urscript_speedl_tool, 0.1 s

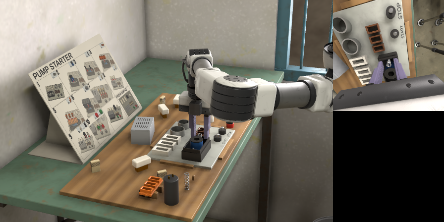R 79 720 1441, 1 100 0, 93 -1 -37, 29. Camera 791, -1 41 91, 100 3 0

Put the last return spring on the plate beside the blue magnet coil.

speedl(in_tool([-0.011, 0.001, -0.027, 0.00, 0.00, 0.00]), a=5)
rq_move(188)
